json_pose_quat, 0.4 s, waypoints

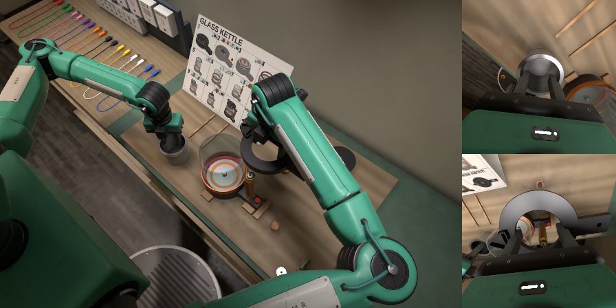R 574 -122 242, 1 0 -100, -3 -100 0, 73. L 463 190 106, 0 -1 -100, 59 -81 0, 40. Base. Camera 217 -350 916, 35 37 -86, 65 -75 -6
{"right": {"position": [0.574, -0.122, 0.242], "rotation": [0.000, 1.000, -0.016, 0.003], "gripper": 0.073}, "left": {"position": [0.463, 0.190, 0.106], "rotation": [0.003, 0.951, 0.310, -0.001], "gripper": 0.040}, "base": [0.000, 0.000, 0.000]}

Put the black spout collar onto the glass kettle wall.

{"right": {"position": [0.545, -0.077, 0.242], "rotation": [0.000, 1.000, -0.015, 0.002], "gripper": 0.080}}
